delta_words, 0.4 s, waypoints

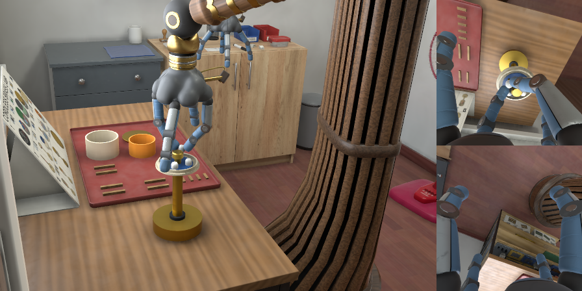R 48 521 2017, 0 100 0, 9 0 -100, 195, tips 0 -110 179, 109 0 179, 0 109 179, -109 0 179. L -65 466 1011, 0 100 0, 98 0 -20, 9, tips 0 15 179, 127 0 171, 0 -14 179, -127 0 171. Base. Camera 681, 2 42 91, 100 -4 0

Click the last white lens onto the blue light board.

R right 0 tipaway 0t500500500i500500500m500500500r500500500 L left 1 down 9 close 9t500491495i493500504m500513493r506500503 B500500500
